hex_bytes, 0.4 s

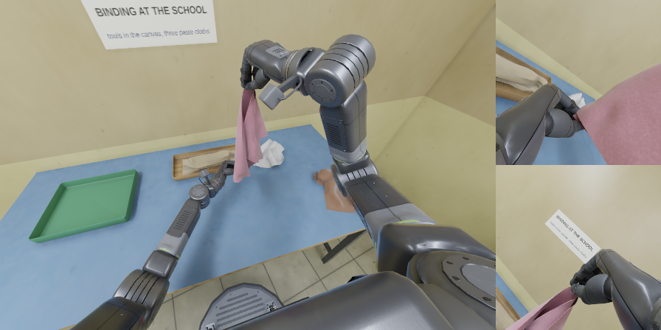R -1 163 427, -34 74 58, -51 -66 54, 0, tips 15 43 124, 21 51 126, 3 52 126, -13 47 122, -27 49 110. L -14 527 491, 96 9 27, 27 0 -96, 0, tips 14 -40 126, 21 -52 126, 3 -51 126, -12 -47 121, -28 -49 109. Base. Camera 663, 0 73 69, 100 0 0

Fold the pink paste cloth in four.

8047D383682E824819FFF80080080080080080080080080080080080080080080082B80F77E8027AA814FF3800800800800800800800800800800800800800800800800800800
